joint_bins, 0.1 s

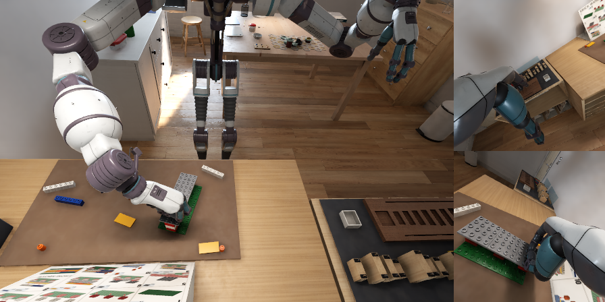R joints 87 37 -89 66 114 -50 -59, 816 -162 79, 1 3 -100, 29 96 3, 0, tips 24 50 131, 28 67 132, 9 54 84. L joints 8 59 45 127 71 -100 14, 454 545 410, 0 0 -100, -100 0 0, 119, tips 21 13 152, 30 -130 154, 6 -130 154. Torso joints 530. Base. Camera 1140 -51 748, -66 9 -74, 6 100 6

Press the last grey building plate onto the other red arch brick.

129 129 128 129 127 128 129 0 127 127 128 128 129 129 128 128 128 128 128 128 128 128 128 128 255 128 128 128 128 128 128 128 128 128 128 128 128 128
